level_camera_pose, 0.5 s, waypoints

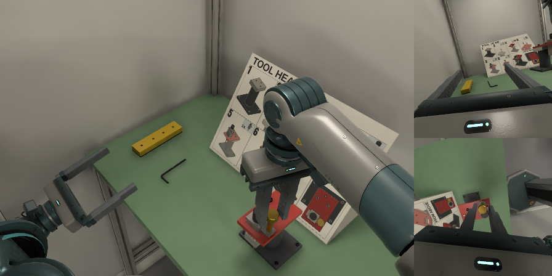R 123 591 416, 0 100 -1, -94 -1 -33, 34. L -220 689 619, 78 -23 58, 61 10 -79, 128. Base. Camera 788, 0 69 73, 100 0 0
R531648354500600499406499467034 L445672405578477558561510421128 B500500500

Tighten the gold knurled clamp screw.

R531648354500600499506499400034 L445672405578477558561509421128
